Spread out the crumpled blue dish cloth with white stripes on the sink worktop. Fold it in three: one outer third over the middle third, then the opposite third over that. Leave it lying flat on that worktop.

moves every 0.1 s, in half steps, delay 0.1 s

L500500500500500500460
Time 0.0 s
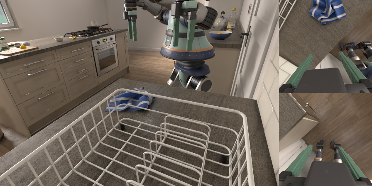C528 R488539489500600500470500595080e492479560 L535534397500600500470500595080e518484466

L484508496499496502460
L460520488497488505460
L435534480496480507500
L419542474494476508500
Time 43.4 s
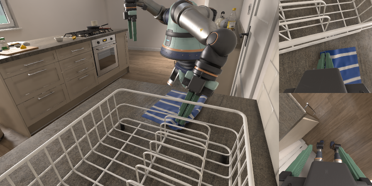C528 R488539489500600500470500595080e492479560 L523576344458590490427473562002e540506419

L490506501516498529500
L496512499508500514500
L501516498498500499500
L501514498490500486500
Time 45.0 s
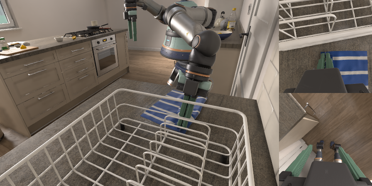C528 R488539489500600500470500595080e492479560 L524579342478595478416493555002e532509425

L501500498497496495500
hold
hold
hold
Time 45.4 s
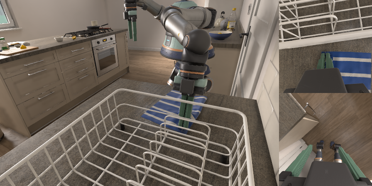C528 R488539489500600500470500595080e492479560 L525579341486596474414501551002e530510427

L501502502500500500510
L502504501500500500506
L500504500
L500504500
hold
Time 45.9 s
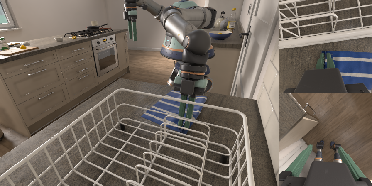C528 R488539489500600500470500595080e492479560 L525580341486596474414501551006e530510427

hold
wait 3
L500502500
L500506500
L500508500
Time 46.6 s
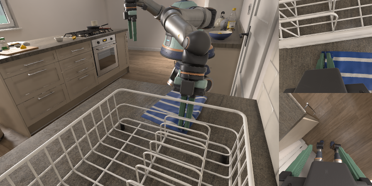C528 R488539489500600500470500595080e492479560 L525580341486596474414501551006e530511427

L500508500
L500506500
hold
L500506500502500499500
hold
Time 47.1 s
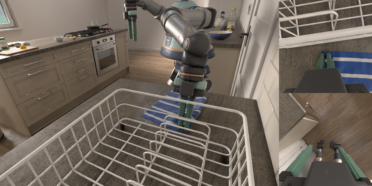C528 R488539489500600500470500595080e492479560 L525581341486595474414501551006e530511427

hold
L498506501500500500538
L485506506500498500500
L472506513
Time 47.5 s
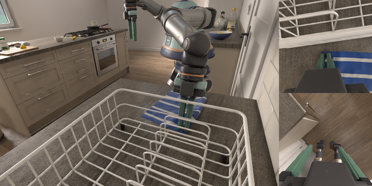C528 R488539489500600500470500595080e492479560 L525581341486596474414501551010e530511427

L471506514502496499500
L476506510502492499500
L482506509
L487506507500496500500
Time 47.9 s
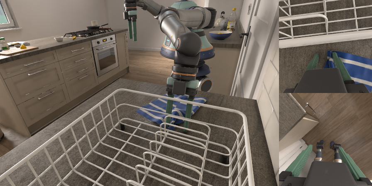C528 R488539489500600500470500595080e492479560 L520581343487596474412501548044e528512429

L497504503
L505506497
L519506493
L531506492
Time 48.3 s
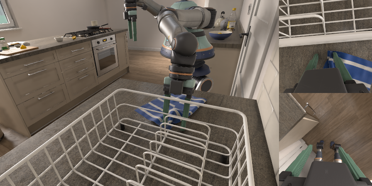C528 R488539489500600500470500595080e492479560 L519581344487595474411500546044e527512430

L531506492
L525504492
L515504494
hold
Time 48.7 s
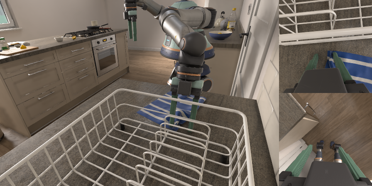C528 R488539489500600500470500595080e492479560 L524581342486596474411500546044e529511428

hold
hold
L511506495
L523506492
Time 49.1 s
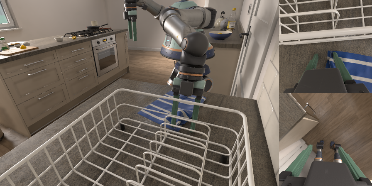C528 R488539489500600500470500595080e492479560 L525581342487596474411500546044e529511428

L530506490
L532506490
L527504491
L515502494
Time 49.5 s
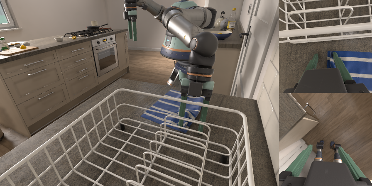C528 R488539489500600500470500595080e492479560 L531581340486595474411500546044e531511426

L504496499
L495490503
L482490509499500498500
L476494512
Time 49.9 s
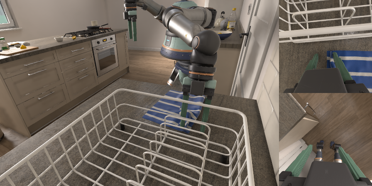C528 R488539489500600500470500595080e492479560 L531580340487596474411500546044e531510426

L484500508
hold
L500500500
hold
L500500500500500500464
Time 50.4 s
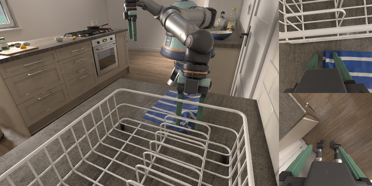C528 R488539489500600500470500595080e492479560 L528579342488596474411501546044e529510428

L496500501503500503500
L493500504503500505500
L495500503503500505500
L497500503503500505500
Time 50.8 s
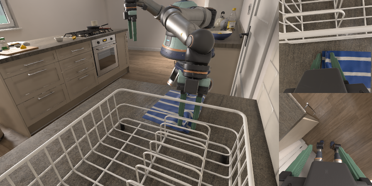C528 R488539489500600500470500595080e492479560 L527579342486596475411499546022e530510427

L500502500
L502504499501500502500
hold
L500502500
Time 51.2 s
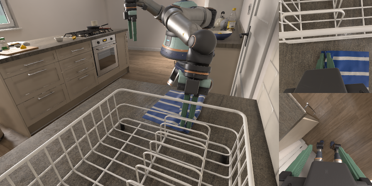C528 R488539489500600500470500595080e492479560 L527580342483596476411496546006e531509426

hold
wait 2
L500504500
L500510500
L500514500
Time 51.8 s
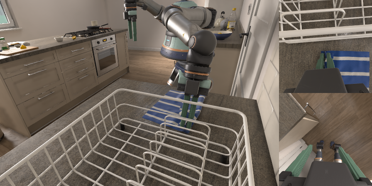C528 R488539489500600500470500595080e492479560 L527580342483596476411496546006e531510426

L500512500
hold
hold
hold
L500512500499500498500
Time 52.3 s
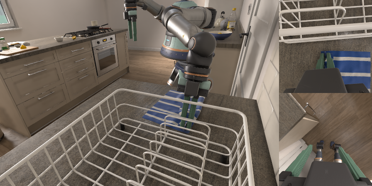C528 R488539489500600500470500595080e492479560 L527581342483596476411496546006e531510426

L500512500499500496500
hold
hold
L498512501501500498513
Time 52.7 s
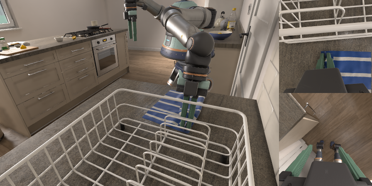C528 R488539489500600500470500595080e492479560 L527581342484596475411498546006e530511427

L497512503
L497512503
L500512500499498498500
L500512500
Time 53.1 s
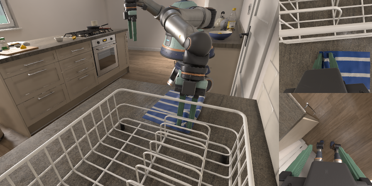C528 R488539489500600500470500595080e492479560 L526581343485596475411499546019e529511427

hold
hold
L495512503502500499526
L489512507
L487512507
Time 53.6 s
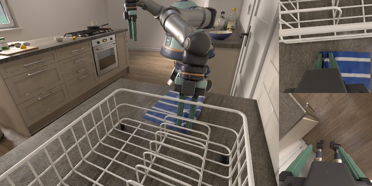C528 R488539489500600500470500595080e492479560 L526581343486596474411499546022e529511428

L491512504
L497512503
L499512502
hold
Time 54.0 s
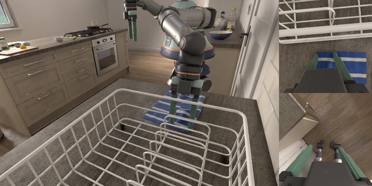C528 R488539489500600500470500595080e492479560 L524581344486596474411500546044e528511429

hold
L499488504
L505466511503502497500
L523454533504506491500
L543458561507508486500
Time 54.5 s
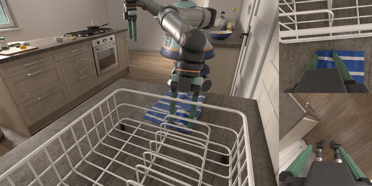C528 R488539489500600500470500595080e492479560 L524578345487596475411500546045e527509430

L555474575504510484500
L563488577500512485500
L567500576498514486500
L572506576497514488500
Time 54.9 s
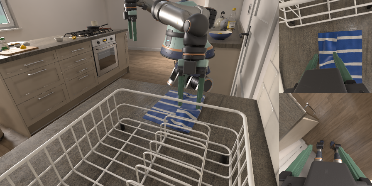C528 R488539489500600500470500595080e492479560 L535572359495597477415508553045e521502441

L569510573496514491500
L561514569496512491500
L540522558498510492500
L517530549498508494500
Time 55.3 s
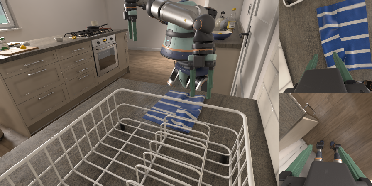C528 R488539489500600500470500595080e492479560 L549573375499597474422515560045e516500451

L498528540499506496500
L482522536499506498500
L472510528
L467504525502502499500
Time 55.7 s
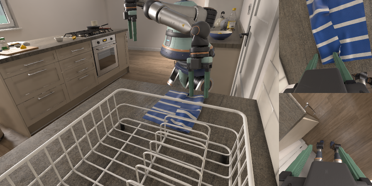C528 R488539489500600500470500595080e492479560 L550579384500596473426518564045e513502459

L465500526504502501500
L461500527507504504500
L458498529510506508500
L457496532513506509500e503478512
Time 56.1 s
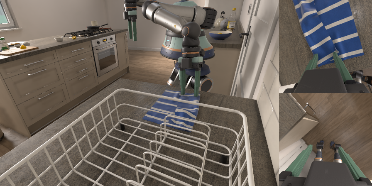C528 R488539489500600500470500595080e492479560 L543579389499597474427517566045e512502466

L458498536515506509500
L458498538512504507500
L463500539508504506500
L468500537506504507500
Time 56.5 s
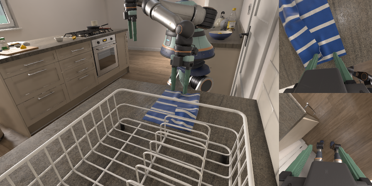C528 R488539489500600500470500595080e492479560 L533579397492598484429505570045e512498469

L483498521
L495498505
hold
hold
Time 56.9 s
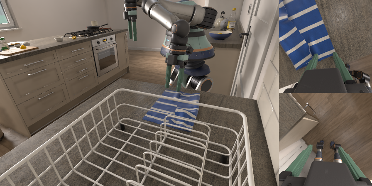C528 R488539489500600500470500595080e492479560 L529578402488598487430501571045e512497473

L484502500500492500477
L469502502500486500500
L476502502500490500500
hold
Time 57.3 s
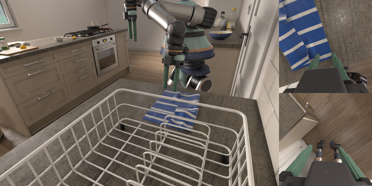C528 R488539489500600500470500595080e492479560 L525579402489599487426501567031e512498475

hold
hold
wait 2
L500504500
L500514500
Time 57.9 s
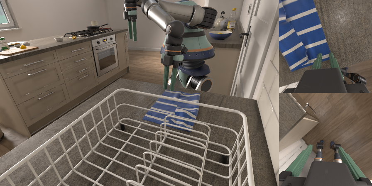C528 R488539489500600500470500595080e492479560 L524579402489598487425501566022e512498476

L500518500
L500512500
L500506500
L500506500
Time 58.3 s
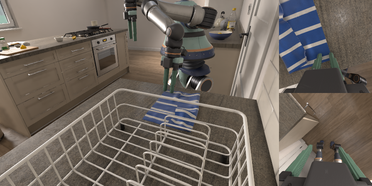C528 R488539489500600500470500595080e492479560 L524581402489598487425501567022e512500475

hold
hold
L501506498502500499490
L503508497502500499490
L503508497499500498490
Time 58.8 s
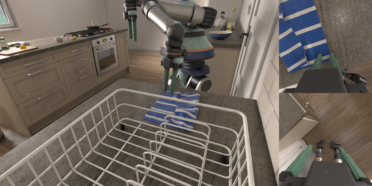C528 R488539489500600500470500595080e492479560 L524581402489599487425500567018e512500475

L504508499499500498493
L504508499499500498494
hold
L502508499500500500495
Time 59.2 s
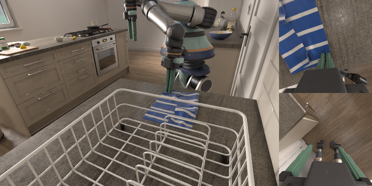C528 R488539489500600500470500595080e492479560 L525581402489599487425501567003e512500474

hold
hold
hold
L505494497
L511478493
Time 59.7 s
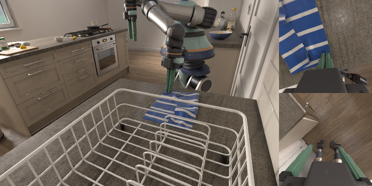C528 R488539489500600500470500595080e492479560 L525581402489598487426501567001e512500474

L517462485500502500500
L526456479500504500500
L533464469500506500500
L540476463500508500500
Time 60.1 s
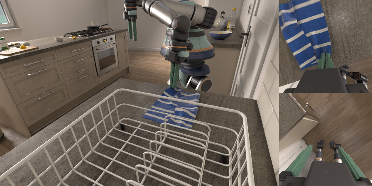C528 R488539489500600500470500595080e492479560 L529573398489598487427501568001e513496472

L540498463500508500500
L537514468500506500500
L529526476499504498500
L515528488
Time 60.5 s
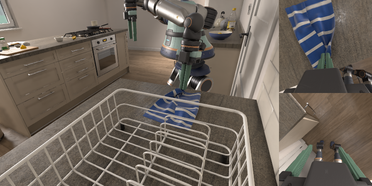C528 R488539489500600500470500595080e492479560 L538574390488599488430501572001e515495461

L505518495
hold
hold
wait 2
L502500499501502502520
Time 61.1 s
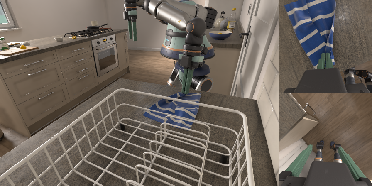C528 R488539489500600500470500595080e492479560 L539577389489599487431501572001e515497458

L506500498
L511500495500500500500
L518500489
L525500485
